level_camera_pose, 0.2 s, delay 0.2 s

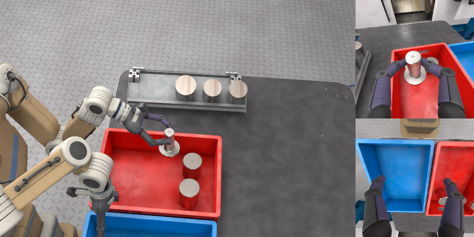R -173 1094 502, 0 100 0, 10 0 99, 126, tips 0 -74 146, 0 74 147. L -12 1091 763, 86 48 -19, -22 0 -98, 25, tips 0 19 145, 0 -22 146. Camera 1329, 1 80 61, 100 -2 0
R457774376500600500510500599126t500500500i500500500 L497773441586548481478500402025t500500500i500500500

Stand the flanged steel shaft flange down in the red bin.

R457774375 L489790434584549477474500403009t500474487i500537481
